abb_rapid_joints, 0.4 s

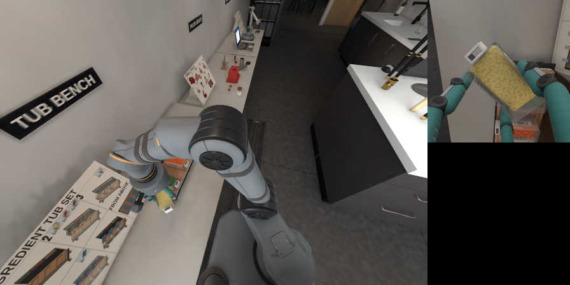R joints -40 -58 19 105 -20 67 35, 142 432 193, 3 -1 -100, -72 69 -3, 81. Torso joints 792. Base. Camera 12 191 779, 59 17 -79, 29 -96 0
MoveAbsJ [-39.8,-58.5,18.8,105.3,-20.5,66.9,35.2], vmax, fine, tool0;
g_MoveTo 81.0;
Set_torso [791.9];
Set_base [0.0,0.0,0.0];

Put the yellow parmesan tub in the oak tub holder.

MoveAbsJ [-34.7,-53.0,22.0,99.8,-22.7,67.5,7.9], vmax, fine, tool0;
g_MoveTo 69.6;
Set_base [-0.2,0.0,0.0];
